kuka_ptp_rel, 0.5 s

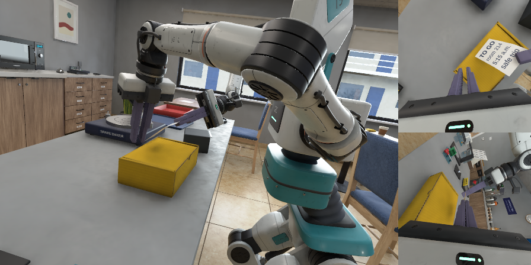R joints 131 20 -127 129 -4 -36 67, 447 120 170, 54 79 -27, 49 -4 87, 0. L joints 125 47 -112 90 114 -80 -4, 529 234 134, 19 -18 -97, -69 -72 0, 12. Torso joints 204. Base. Camera 286 770 319, 14 -96 -25, -97 -18 14

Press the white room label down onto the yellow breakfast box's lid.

R: PTP_REL {A1 0.65, A2 -6.90, A3 0.95, A4 -1.99, A5 6.00, A6 -4.82, A7 -0.97}
R: GRIP(0.0)
L: PTP_REL {A1 -0.05, A2 0.09, A3 -0.01, A4 0.02, A5 -0.03, A6 0.05, A7 -0.06}
